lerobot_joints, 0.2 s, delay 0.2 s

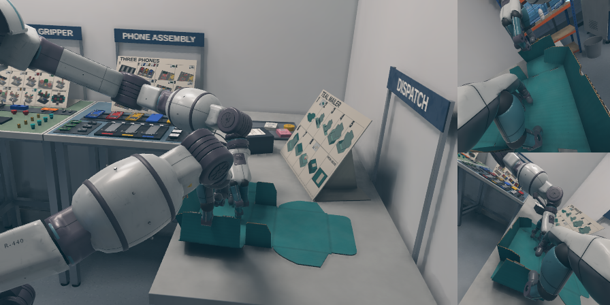R joints 57 36 -36 97 79 -73 -39, 700 -104 950, 4 13 -99, 26 95 14, 23, tips 24 29 131, 25 90 135, 9 54 93. L joints 74 35 -65 80 89 -59 -46, 759 81 867, 1 -3 -100, -21 98 -3, 40, tips 22 -17 145, 22 -101 150, 9 -54 93. Torso joints 515. Base. Camera 705 -994 1447, 3 93 -36, 100 -1 4
{"right_j1.pos": 57.3, "right_j2.pos": 35.7, "right_j3.pos": -36.3, "right_j4.pos": 97.1, "right_j5.pos": 79.0, "right_j6.pos": -73.0, "right_j7.pos": -38.7, "right_grip.pos": 19, "right_thumb_x.pos": 24.4, "right_thumb_y.pos": 28.7, "right_thumb_z.pos": 131.3, "right_index_x.pos": 24.7, "right_index_y.pos": 90.2, "right_index_z.pos": 135.1, "right_middle_x.pos": 8.7, "right_middle_y.pos": 53.9, "right_middle_z.pos": 93.1, "left_j1.pos": 74.2, "left_j2.pos": 35.1, "left_j3.pos": -65.3, "left_j4.pos": 80.3, "left_j5.pos": 89.3, "left_j6.pos": -59.5, "left_j7.pos": -46.2, "left_grip.pos": 34, "left_thumb_x.pos": 21.7, "left_thumb_y.pos": -17.3, "left_thumb_z.pos": 145.4, "left_index_x.pos": 21.9, "left_index_y.pos": -100.8, "left_index_z.pos": 149.6, "left_middle_x.pos": 8.5, "left_middle_y.pos": -54.4, "left_middle_z.pos": 93.1, "t1.pos": 515.1, "forward.pos": 0.0, "left.pos": 0.0, "turn_left.pos": 0.0}

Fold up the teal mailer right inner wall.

{"right_j1.pos": 60.1, "right_j2.pos": 30.3, "right_j3.pos": -39.2, "right_j4.pos": 95.1, "right_j5.pos": 75.2, "right_j6.pos": -72.5, "right_j7.pos": -35.3, "right_grip.pos": 20, "right_thumb_x.pos": 23.8, "right_thumb_y.pos": 27.6, "right_thumb_z.pos": 133.0, "right_index_x.pos": 24.6, "right_index_y.pos": 90.2, "right_index_z.pos": 134.5, "right_middle_x.pos": 8.7, "right_middle_y.pos": 54.0, "right_middle_z.pos": 93.2, "left_j1.pos": 74.3, "left_j2.pos": 34.4, "left_j3.pos": -66.3, "left_j4.pos": 79.5, "left_j5.pos": 88.3, "left_j6.pos": -59.8, "left_j7.pos": -45.8, "left_grip.pos": 38, "left_thumb_x.pos": 23.1, "left_thumb_y.pos": -16.2, "left_thumb_z.pos": 145.8, "left_index_x.pos": 22.5, "left_index_y.pos": -109.5, "left_index_z.pos": 151.2, "left_middle_x.pos": 8.8, "left_middle_y.pos": -54.4, "left_middle_z.pos": 93.3, "t1.pos": 514.0, "forward.pos": 0.0, "left.pos": 0.0, "turn_left.pos": 0.0}
